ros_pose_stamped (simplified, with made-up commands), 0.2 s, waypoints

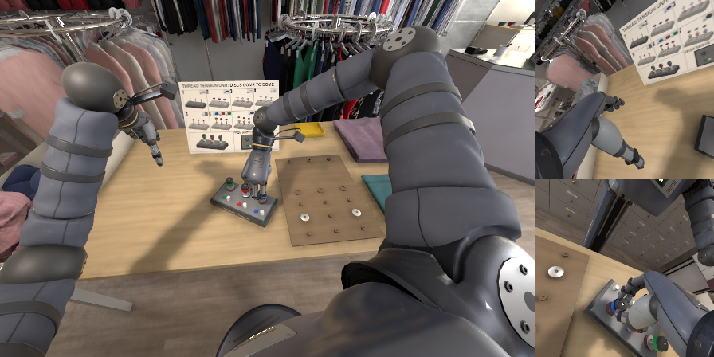R 446 -191 88, 0 1 -100, -73 69 0, 19, tips 15 30 124, 24 64 125, 6 64 124, -10 43 57, -22 41 52. L 610 47 237, 0 0 -100, -100 0 0, 96, tips 15 12 123, 21 -106 124, 4 -106 125, -13 -107 122, -28 -104 102. Base. Camera 121 -37 546, 59 -32 -74, -47 -88 0
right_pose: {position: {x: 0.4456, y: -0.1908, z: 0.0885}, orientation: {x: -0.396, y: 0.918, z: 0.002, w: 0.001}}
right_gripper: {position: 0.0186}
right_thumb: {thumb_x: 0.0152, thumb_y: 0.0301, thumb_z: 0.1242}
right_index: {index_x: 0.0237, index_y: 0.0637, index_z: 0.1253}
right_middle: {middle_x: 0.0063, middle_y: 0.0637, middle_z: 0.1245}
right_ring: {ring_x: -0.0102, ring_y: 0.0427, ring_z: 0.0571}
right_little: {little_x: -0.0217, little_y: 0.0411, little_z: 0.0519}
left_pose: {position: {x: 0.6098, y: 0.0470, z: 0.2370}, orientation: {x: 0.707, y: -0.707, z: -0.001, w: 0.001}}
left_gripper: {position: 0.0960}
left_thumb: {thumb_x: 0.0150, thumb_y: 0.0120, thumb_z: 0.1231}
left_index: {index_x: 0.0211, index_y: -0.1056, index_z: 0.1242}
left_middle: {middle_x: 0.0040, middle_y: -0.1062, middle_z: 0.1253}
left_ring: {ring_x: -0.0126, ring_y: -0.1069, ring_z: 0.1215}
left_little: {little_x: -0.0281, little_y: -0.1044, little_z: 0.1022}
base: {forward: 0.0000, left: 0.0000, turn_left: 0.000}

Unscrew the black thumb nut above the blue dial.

right_pose: {position: {x: 0.4446, y: -0.1905, z: 0.0891}, orientation: {x: -0.402, y: 0.916, z: 0.002, w: 0.001}}
right_gripper: {position: 0.0038}
right_thumb: {thumb_x: 0.0153, thumb_y: 0.0391, thumb_z: 0.1222}
right_index: {index_x: 0.0229, index_y: 0.0593, index_z: 0.1243}
right_middle: {middle_x: 0.0063, middle_y: 0.0603, middle_z: 0.1235}
right_ring: {ring_x: -0.0102, ring_y: 0.0427, ring_z: 0.0562}
right_little: {little_x: -0.0215, little_y: 0.0416, little_z: 0.0513}
left_pose: {position: {x: 0.6091, y: 0.0470, z: 0.2375}, orientation: {x: 0.707, y: -0.707, z: 0.000, w: 0.000}}
